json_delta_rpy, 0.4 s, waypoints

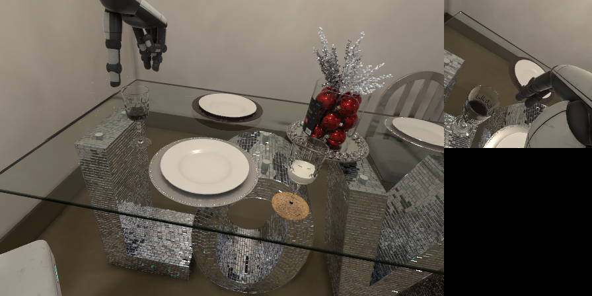R 468 326 1053, 0 0 -100, 82 58 1, 131, tips 21 -9 177, 34 143 178, 9 142 178, -14 57 94, -30 55 85. Camera 260 -301 1251, 53 64 -55, 80 -59 9

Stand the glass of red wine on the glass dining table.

{"arm": {"position": {"x": -16.7, "y": -54.9, "z": 2.1}, "rotation": {"roll": -0.6, "pitch": 0.3, "yaw": 0.0}, "thumb": {"thumb_x": 0.1, "thumb_y": 0.1, "thumb_z": 0.0}, "index": {"index_x": -0.1, "index_y": 0.0, "index_z": 0.0}, "middle": {"middle_x": -0.1, "middle_y": 0.1, "middle_z": 0.0}, "ring": {"ring_x": 0.0, "ring_y": 0.1, "ring_z": 0.0}, "little": {"little_x": 0.0, "little_y": -0.1, "little_z": 0.1}}}
